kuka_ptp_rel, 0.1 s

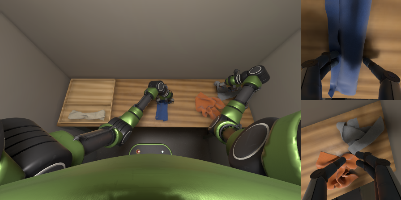R joints 40 20 81 34 -105 70, 524 -519 143, 13 -17 -98, -27 -95 13, 23, tips 0 -21 146, 12 19 147, -12 19 147. L joints -33 16 66 38 -66 108, 475 -106 19, -1 1 -100, -7 -100 0, 58, tips 0 38 146, 12 -37 147, -12 -37 146. Torso joints 795. Base. Head 0 66. Camera 94 -2 918, 41 0 -91, 0 -100 0

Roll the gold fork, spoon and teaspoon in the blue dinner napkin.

R: GRIP(22.7)
L: GRIP(50.4)
L: SET_thumb({thumb_x 0.0, thumb_y -3.1, thumb_z 0.0})
L: SET_index({index_x 0.0, index_y 2.9, index_z 0.0})
L: SET_middle({middle_x 0.0, middle_y 2.8, middle_z 0.0})
